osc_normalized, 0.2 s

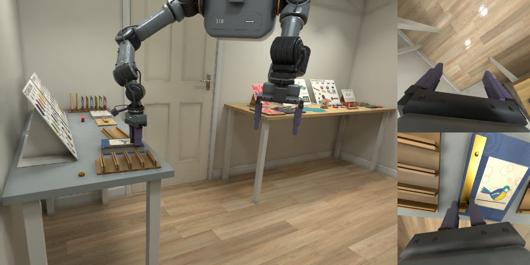R 385 -326 48, 0 0 -100, -46 -89 0, 26. L 565 234 227, 0 0 -100, 0 100 0, 94. Base. Camera 1318 238 397, -92 -28 -27, -31 95 6

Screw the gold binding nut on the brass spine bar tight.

[-0.002, -0.001, 0.004, -0.002, 0.006, 0.628, 0.44, 0.000, 0.000, 0.000, 0.000, 0.000, 0.000, -1.00, 0.000, 0.000, 0.000]
